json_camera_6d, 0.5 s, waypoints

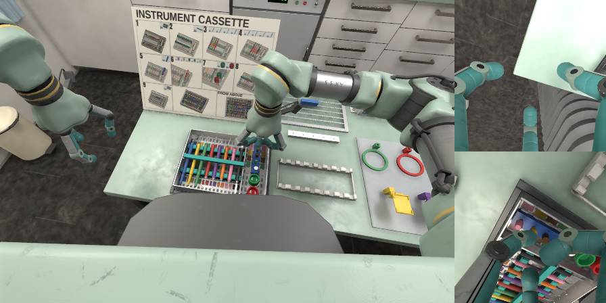R 92 -23 607, 0 51 86, -14 85 -51, 10, tips 0 0 147, 17 10 108, -17 9 108. L -319 -23 495, 0 52 86, 76 -56 34, 69, tips 0 43 147, 37 -21 147, -37 -21 147. Base. Head 2 59. Camera 556, 0 -51 -86
{"right": {"position": [0.092, -0.023, 0.607], "rotation": [0.991, 0.116, -0.071, -0.136, 0.851, -0.507], "gripper": 0.010, "thumb": [0.000, 0.000, 0.147], "index": [0.017, 0.010, 0.108], "middle": [-0.017, 0.009, 0.108]}, "left": {"position": [-0.319, -0.023, 0.495], "rotation": [-0.649, -0.650, 0.394, 0.761, -0.556, 0.336], "gripper": 0.069, "thumb": [0.000, 0.043, 0.147], "index": [0.037, -0.021, 0.147], "middle": [-0.037, -0.021, 0.147]}, "base": [0.000, 0.000, 0.000], "head": [0.031, 1.028]}

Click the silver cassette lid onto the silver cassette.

{"right": {"position": [0.092, -0.022, 0.609], "rotation": [0.991, 0.116, -0.071, -0.136, 0.852, -0.506], "gripper": 0.010, "thumb": [0.000, 0.000, 0.147], "index": [0.017, 0.009, 0.108], "middle": [-0.017, 0.010, 0.109]}, "left": {"position": [-0.319, -0.023, 0.495], "rotation": [-0.650, -0.652, 0.392, 0.760, -0.555, 0.337], "gripper": 0.069, "thumb": [0.000, 0.042, 0.147], "index": [0.037, -0.021, 0.147], "middle": [-0.037, -0.021, 0.147]}, "base": [0.000, 0.000, 0.000], "head": [0.029, 1.026]}
